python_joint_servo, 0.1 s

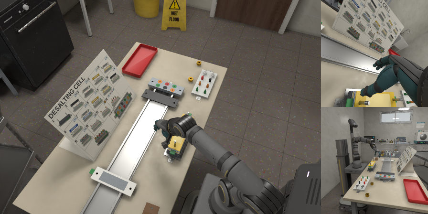R joints 54 -28 31 122 14 46 3, 395 -85 137, 0 2 -100, 87 -50 -1, 66, tips 12 -1 105, 18 79 106, 3 78 105. Torso joints 385. Base. Camera 190 391 1033, 24 -54 -80, -92 -40 0
arm.servo_j([0.939, -0.497, 0.543, 2.131, 0.241, 0.810, 0.050])
arm.gripper.move(0.066)
arm.move_thumb(0.012, -0.001, 0.105)
arm.move_index(0.018, 0.079, 0.106)
arm.move_middle(0.003, 0.078, 0.105)
torso.move(0.385)
base.move(0.000, 0.000, 0.000)

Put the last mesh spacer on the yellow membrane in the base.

arm.servo_j([1.159, -0.534, 0.943, 2.004, 0.143, 0.895, 0.520])
